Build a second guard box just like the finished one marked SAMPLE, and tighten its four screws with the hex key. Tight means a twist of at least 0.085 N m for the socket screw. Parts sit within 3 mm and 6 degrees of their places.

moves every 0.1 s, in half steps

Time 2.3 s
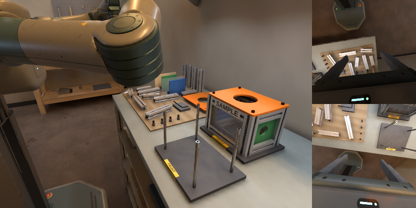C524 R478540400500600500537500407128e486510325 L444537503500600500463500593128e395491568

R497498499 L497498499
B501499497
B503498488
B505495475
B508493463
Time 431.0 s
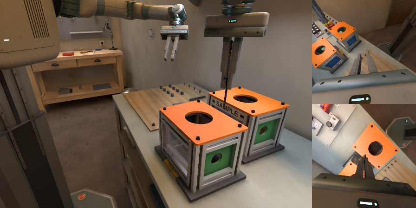C524 R544541359501600500417500556004e474477309 L510537449478571433405500531020e455479542

R477496541500372500500
R477498541500374500500
R479498540500374500500
R479498540500374500500
R479500540500372500500
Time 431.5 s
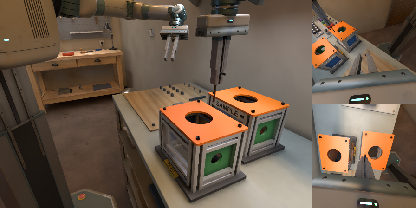C524 R539541369500600500411500454004e474476312 L510537449478571433405500531020e456479542

R479500540500372500500
R480502538500372500500
R481502540500372500500
R480504538500372500500
R478504539500374500500
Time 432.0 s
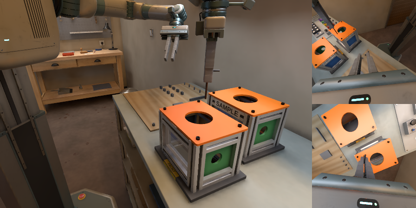C524 R535542378500600500490500401004e475476317 L510537449478571433405500531020e456479542

R480506538500378500500
R480508538500388500500
R482514532502412499500
R483518525502440499500
R487514515502466499500
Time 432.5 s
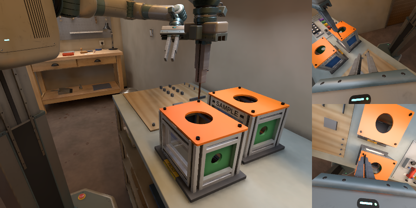C524 R532545386500600500556500417004e476477321 L510537449478571433405500531020e456479542

hold
hold
hold
R502498499
R503498503497500499500
R503498503
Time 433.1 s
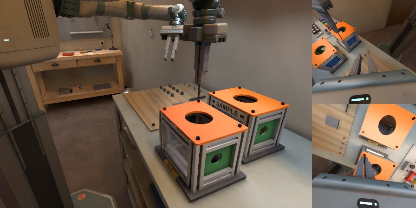C524 R532545386500600501559501419004e476478322 L510537449478571433405500531020e456479542

hold
hold
hold
hold
R497500497
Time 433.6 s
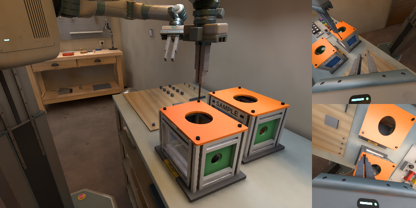C524 R533545387500600499559499420004e476478323 L510537449478571433405500531020e456479542

R497502499
R497504499
R497504499500506500500
R497504497502532499500
R496504495502564499500
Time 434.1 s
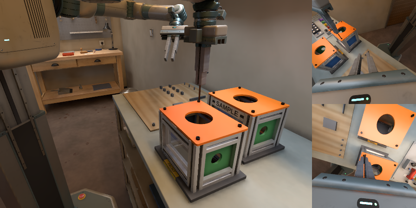C524 R533547387500600500550500414004e476478323 L510537449478571433405500531020e456479542

R496504495502584499500
R497504497500592500500
R497504497500594500500
R496504495501596502500
R497504497500596500500
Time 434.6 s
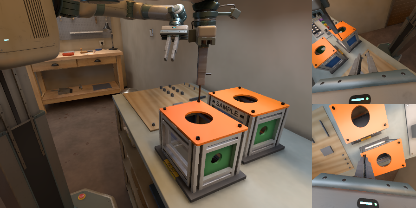C524 R533547386501600500482500402004e476479322 L510537449478571433405500531020e456479542

R497504497500596500500
R497502497500594500500
R494502496502594499500
R494502496502594499500
R494504496502596499500
